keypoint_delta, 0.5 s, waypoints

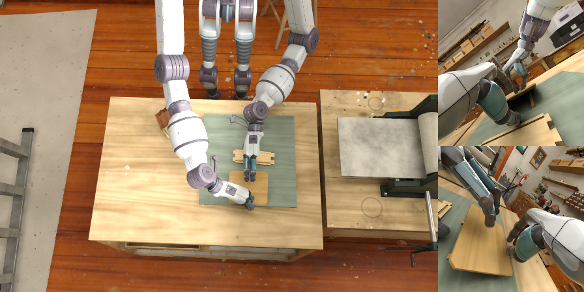R 77 1598 349, 27 95 -14, 86 -31 -41, 9, tips 20 46 151, 30 76 155, 6 76 154. L 98 1578 472, -2 75 -66, 4 67 75, 70, tips 22 -12 154, 30 -102 155, 6 -103 155. Base. Camera 1636, -2 94 35, 100 2 0

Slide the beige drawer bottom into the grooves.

R500507500486506508515496494t505483504i500500500m500500500 L502510488498483472499485496t500496500i500505500m500506500 B500500500
